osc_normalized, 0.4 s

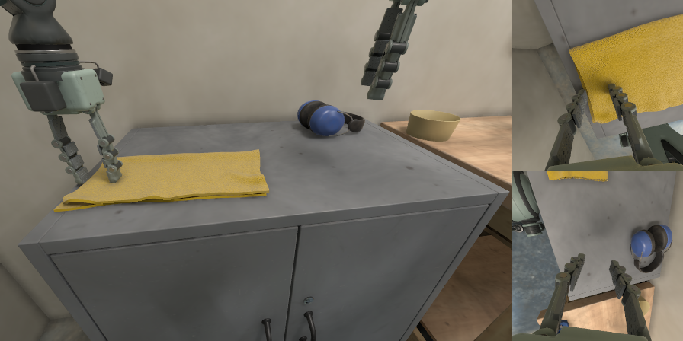R 516 -269 168, 21 0 -98, 92 -34 20, 50. L 533 210 27, 0 0 -100, -9 -100 0, 43. Camera 158 -14 220, 86 -13 -50, -16 -99 0

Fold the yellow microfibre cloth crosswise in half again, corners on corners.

[0.000, 0.000, 0.000, 0.000, 0.000, 0.000, 0.13, 0.003, -0.024, -0.033, 0.000, 0.000, 0.000, 0.43]
